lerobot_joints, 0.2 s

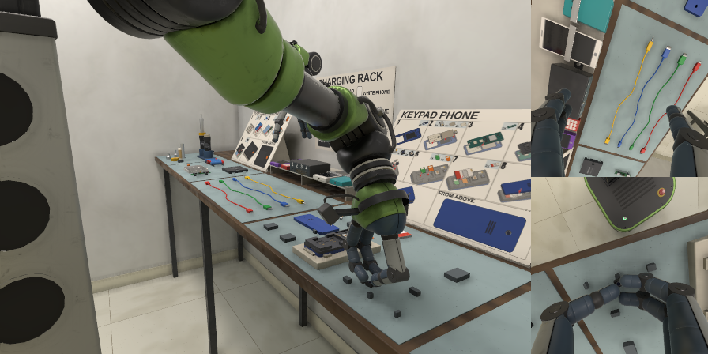R joints -5 -19 91 -33 -95 -53, 275 -261 22, 0 1 -100, 46 89 1, 0, tips 0 -8 130, 12 9 132, -12 6 130. L joints 2 48 27 -1 -115 -2, 637 238 187, 0 0 -100, -100 0 0, 126, tips 0 75 145, 12 -74 147, -12 -74 147. Torso joints 816. Base. Camera -132 -477 280, 66 72 -21, 74 -68 -2
{"right_j1.pos": -5.4, "right_j2.pos": -19.2, "right_j3.pos": 91.0, "right_j4.pos": -32.5, "right_j5.pos": -94.9, "right_j6.pos": -53.0, "right_grip.pos": 0, "right_thumb_x.pos": 0.0, "right_thumb_y.pos": -8.4, "right_thumb_z.pos": 129.7, "right_index_x.pos": 11.5, "right_index_y.pos": 9.3, "right_index_z.pos": 132.3, "right_middle_x.pos": -11.5, "right_middle_y.pos": 5.5, "right_middle_z.pos": 129.8, "left_j1.pos": 1.6, "left_j2.pos": 48.2, "left_j3.pos": 27.2, "left_j4.pos": -1.1, "left_j5.pos": -115.4, "left_j6.pos": -1.7, "left_grip.pos": 100, "left_thumb_x.pos": 0.0, "left_thumb_y.pos": 75.2, "left_thumb_z.pos": 145.4, "left_index_x.pos": 11.5, "left_index_y.pos": -74.1, "left_index_z.pos": 146.5, "left_middle_x.pos": -11.5, "left_middle_y.pos": -74.1, "left_middle_z.pos": 146.5, "t1.pos": 815.9, "forward.pos": 0.0, "left.pos": 0.0, "turn_left.pos": 0.0}

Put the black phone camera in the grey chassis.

{"right_j1.pos": -5.3, "right_j2.pos": -19.9, "right_j3.pos": 93.1, "right_j4.pos": -32.6, "right_j5.pos": -96.1, "right_j6.pos": -53.9, "right_grip.pos": 0, "right_thumb_x.pos": 0.0, "right_thumb_y.pos": -5.1, "right_thumb_z.pos": 128.0, "right_index_x.pos": 11.5, "right_index_y.pos": 3.9, "right_index_z.pos": 129.7, "right_middle_x.pos": -11.5, "right_middle_y.pos": 5.3, "right_middle_z.pos": 129.8, "left_j1.pos": 1.6, "left_j2.pos": 48.2, "left_j3.pos": 27.1, "left_j4.pos": -1.1, "left_j5.pos": -115.3, "left_j6.pos": -1.7, "left_grip.pos": 100, "left_thumb_x.pos": 0.0, "left_thumb_y.pos": 75.2, "left_thumb_z.pos": 145.4, "left_index_x.pos": 11.5, "left_index_y.pos": -74.1, "left_index_z.pos": 146.5, "left_middle_x.pos": -11.5, "left_middle_y.pos": -74.1, "left_middle_z.pos": 146.5, "t1.pos": 815.9, "forward.pos": -0.2, "left.pos": 0.1, "turn_left.pos": 0.0}
